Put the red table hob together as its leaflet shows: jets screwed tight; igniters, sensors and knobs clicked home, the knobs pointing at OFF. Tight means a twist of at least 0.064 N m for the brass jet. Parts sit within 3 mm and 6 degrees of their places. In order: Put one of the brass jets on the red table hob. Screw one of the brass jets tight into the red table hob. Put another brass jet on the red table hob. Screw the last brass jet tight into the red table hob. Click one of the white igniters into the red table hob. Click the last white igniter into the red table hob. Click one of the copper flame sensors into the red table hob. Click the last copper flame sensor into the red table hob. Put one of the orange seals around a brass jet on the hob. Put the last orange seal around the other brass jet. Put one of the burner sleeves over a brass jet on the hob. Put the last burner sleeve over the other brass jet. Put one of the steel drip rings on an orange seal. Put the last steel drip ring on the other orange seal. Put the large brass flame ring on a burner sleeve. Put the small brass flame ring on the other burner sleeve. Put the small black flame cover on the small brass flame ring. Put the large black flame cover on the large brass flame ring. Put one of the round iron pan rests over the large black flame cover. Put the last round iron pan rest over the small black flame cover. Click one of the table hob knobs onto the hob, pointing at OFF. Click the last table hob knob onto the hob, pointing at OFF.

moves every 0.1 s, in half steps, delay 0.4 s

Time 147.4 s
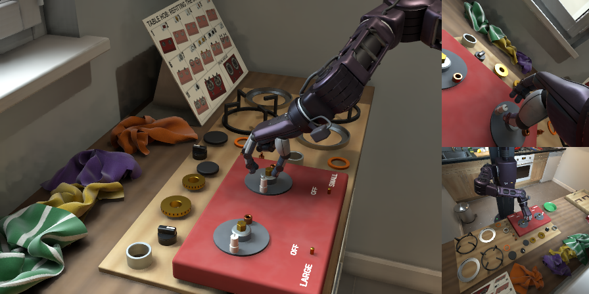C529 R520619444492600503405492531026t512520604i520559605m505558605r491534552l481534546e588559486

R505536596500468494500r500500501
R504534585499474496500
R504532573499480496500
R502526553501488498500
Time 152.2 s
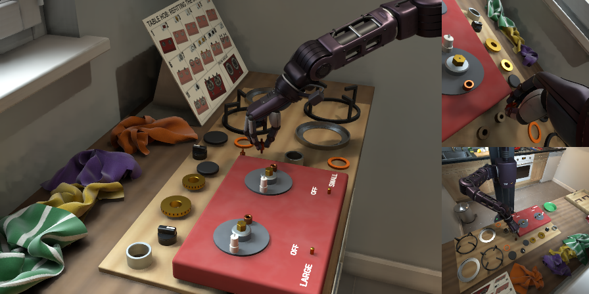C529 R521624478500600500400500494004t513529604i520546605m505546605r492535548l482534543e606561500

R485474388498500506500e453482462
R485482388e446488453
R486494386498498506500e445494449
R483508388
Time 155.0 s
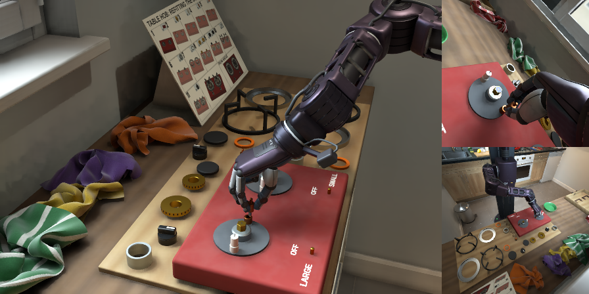C529 R513621418492600500401492494004t513529604i520546605m506546605r492536547l482535543e578561473

R501520498
R501518498t501510497i498493497
Rt499507498
hold
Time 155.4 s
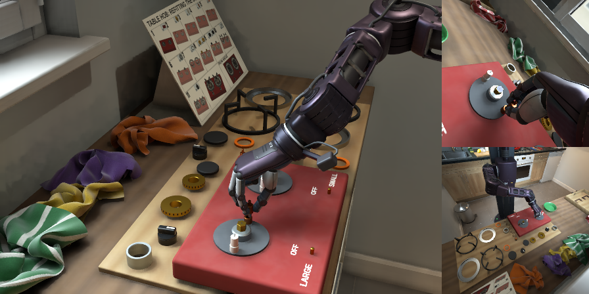C529 R512622418491600500401491494003t514530604i520546606m505546604r492536547l482535543e577561473

R501510498t497507498i498492497m500497499
hold
Rt496510497i498491497m500496499
Rt496511496i498490496m500495498
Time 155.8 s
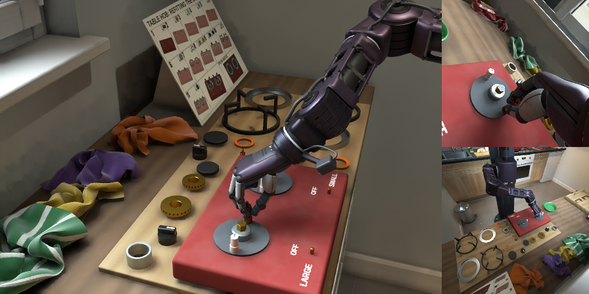C529 R512624418491600500401491494001t516532603i520546605m505545604r492536547l482535543e577562473

R503512499
R503512499m500493497
Rt497507498i498494498m500495499
R503506499t498509497i498494498m500495498
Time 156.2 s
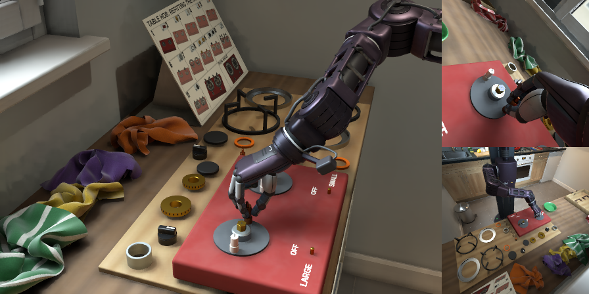C529 R512624418491600500401491494002t516532603i521547606m505546604r492536547l482535543e577562473

Rt498511496i497493497m500494497
R501508498t499513495i497492497m500493497
hold
hold
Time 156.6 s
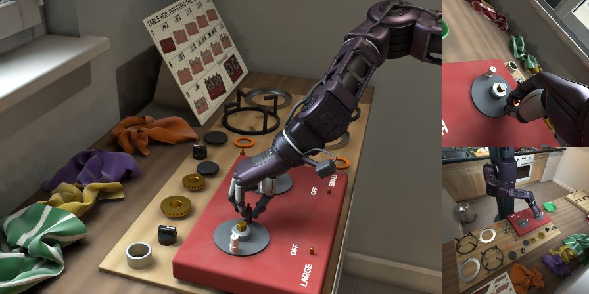C529 R512625418491600500401491494002t514531604i521545605m505546605r492536547l482535543e577563473

R501500498500500500500
hold
hold
hold
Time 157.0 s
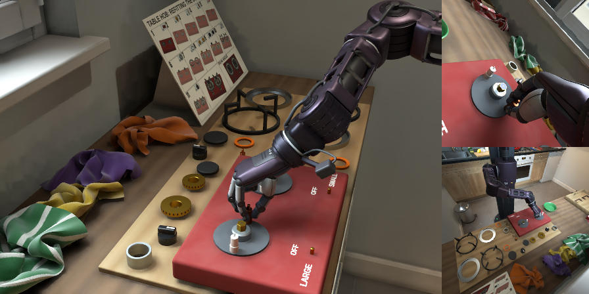C529 R512625418491600500401491494002t514531604i520545606m505546604r492536547l482535543e577563473

R501500498
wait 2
Rt498513495
Rt498512496m500494498
Rt499506498i499496499m500497499
Rt501500500i500501500m500500499
Rt500498500i500503500m500502500
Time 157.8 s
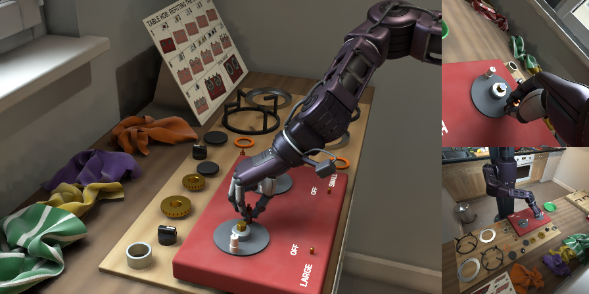C529 R512625418491600500401491494002t514531604i520545606m505546605r492536547l482535543e577563473

Rt500496500i500505500m500504500
Rt499489500i500513500m500512501r500499502l500499502
Rt499488500i500514499m501513500
Rt499493500i499509499m501509500r500498505l501498505
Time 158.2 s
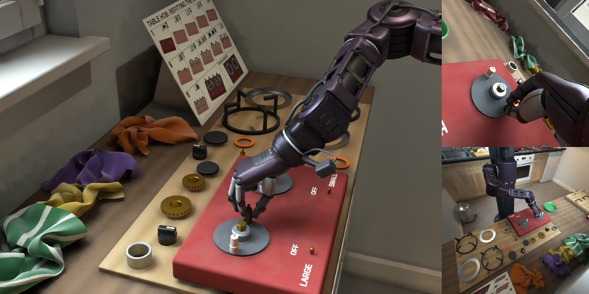C529 R512625418491600500401491494004t514530604i521546606m504547605r492536547l482535543e577563473

Rt500498500i499502500m501502500r500499504l500499502
Rt500501500
Rr500500503l500500501
Rr500500502
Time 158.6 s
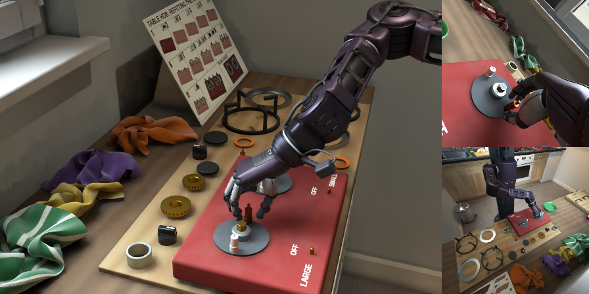C529 R512625418491600500401491494026t513520604i521559605m505559605r492535549l481534544e577563473

hold
Rr500500501l500500501
Rl500500501
Rl500500501
Rr500499501l501500502
R500498500
R500496500501500498500
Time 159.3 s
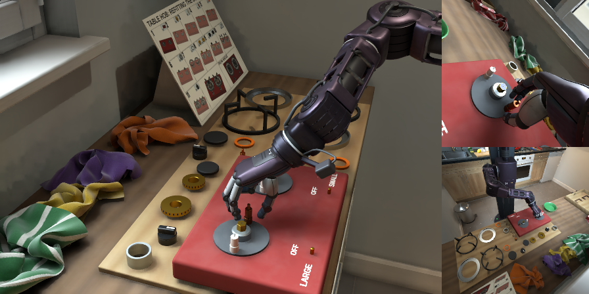C529 R512625418491600500401491494027t513520604i520559606m506559605r492534555l482533548e577563473

R500492500
R498488499
hold
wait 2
Rt500504500i500494500m500495500
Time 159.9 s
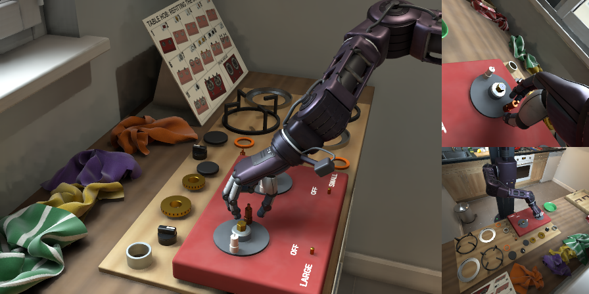C529 R512625418492600500400492494027t513520604i520559606m506559605r492533556l482533550e577563473

hold
Rt500504500i500494499m500495500
Rt500504500i500493499m500495500
Rm500495500
Rt500503500i500496500m500495500
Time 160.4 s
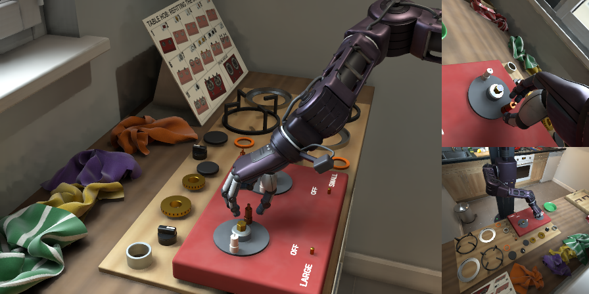C529 R512624418492600500400492494025t513520604i520558606m506558605r492533556l482533550e577562473

Rt500504500i500496500m500495500
Ri500496500m500495500
Ri500496500m500495500
Rt500501500i500499500m500498500
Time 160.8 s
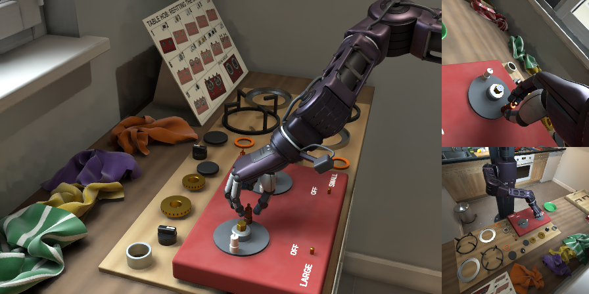C529 R512624418492600500400492494012t513525604i520549605m506551605r492533556l482533550e577562473

Rt500508498i499497499m499497498r500500499l500500499
Rt501515495i498494497m499495496r500500497l500500498
Rt501514496m499495497
Ri499493498m500494498l500500498
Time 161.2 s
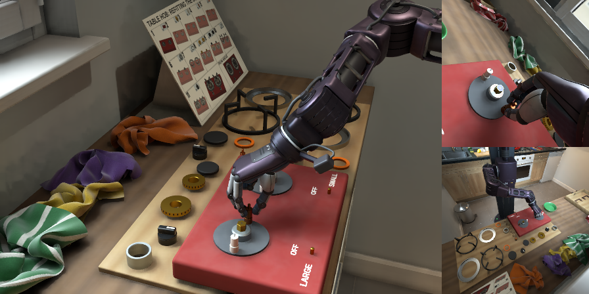C529 R512624418492600500400492494007t513527605i520547606m506546606r492533556l482533550e577562473

Ri499493498m500494498r500500498l500500498
Rr500500498
Ri498493497m499494497r500500498l501500498
R501504498
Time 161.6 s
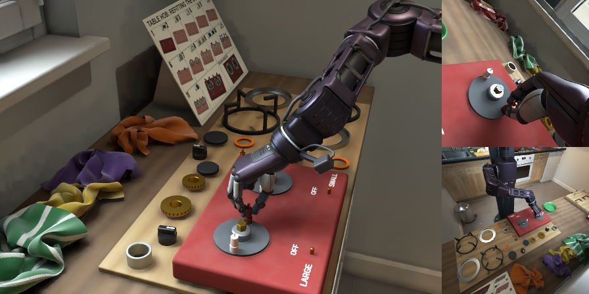C529 R512624418492600500400492494004t513529604i520546605m505545605r492533553l482533548e577562473

R501506498r500500498l500501498
R501508498
R501510498t502514495i498493497m500494497r500500498l500500498
R501510498t502516494i498492497m500493497r500501498l500500498
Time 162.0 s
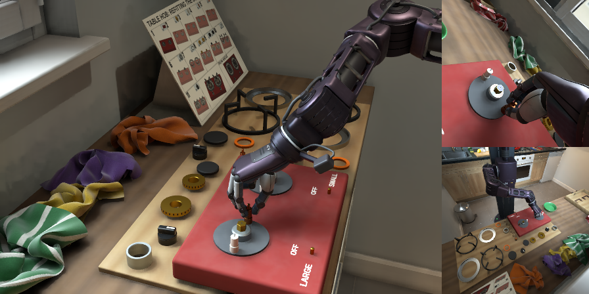C529 R512624418492600500400492494004t513529604i520546606m505545605r492533551l482533546e577562473

R501510498t503518493i498491496m500492496l500501499
R500512500
Rr499501499
hold
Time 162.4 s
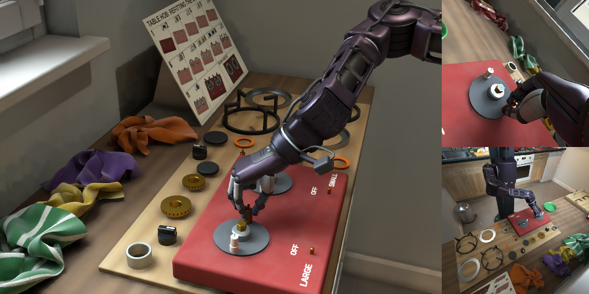C529 R512624418492600500401492494003t512529604i520546605m505545605r492533549l482534544e577563473

R501512498
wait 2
R501508498t501512496i498493498m499494498r500501500
R501506498t500504499i499498499m500498499
R501504498t500499500i500501500m500501500r500499500
R501502498t500496500i500503500m500503500r500499500
R501486498t500495500i500506500m500507500
R500468500t500490500i501511500m500513500r500500503l500498502
R499454508t500494500i500509500l500499502
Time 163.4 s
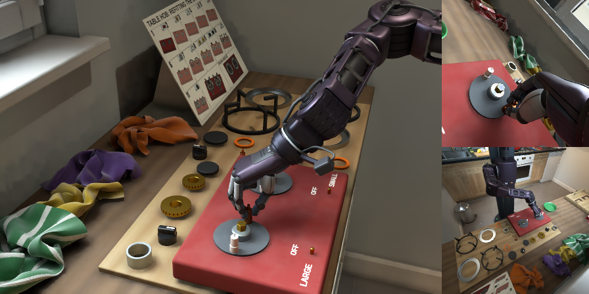C529 R512624418492600500401492494004t513529604i520546605m505545605r491535547l482535543e577563473

R501458523t500497500m500506500r500499506l500498505
R500468552t500499500m500502500e527470534
R501480582501500498500l500500503
R501488603501500496500r500500502l501500501
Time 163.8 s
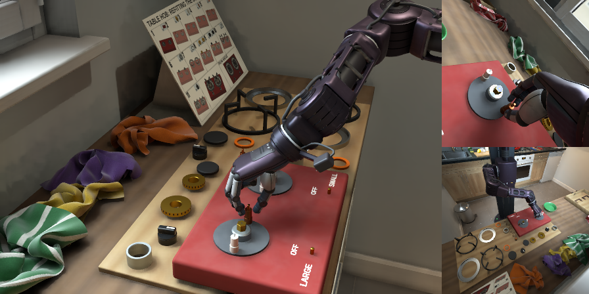C529 R512622418492600500400492494016t512524604i520552605m505552605r491534548l482535544e577561473

R501494609l501500501
R498504611499500496500
R497516608500500494500l500500501
R499524609502500494500e535510534
